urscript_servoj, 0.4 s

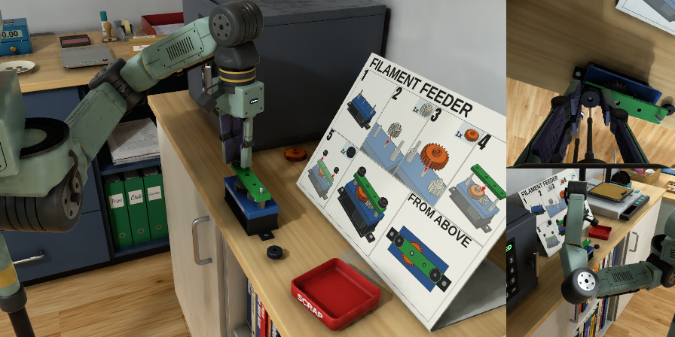R joints -68 95 55 120 66 116 98, 577 67 960, 0 -2 -100, 40 -91 2, 24. Torso joints 562. Base. Camera 343 -724 1405, 27 82 -50, 95 -31 0
servoj([-1.1942, 1.6505, 0.9617, 2.0915, 1.1574, 2.0286, 1.7022])
rq_move(205)
set_torso([0.562])
set_base([0.000, 0.000, 0.0000])

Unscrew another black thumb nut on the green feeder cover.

servoj([-1.2360, 1.7114, 0.9980, 2.0953, 1.1326, 1.9608, 1.3346])
rq_move(255)
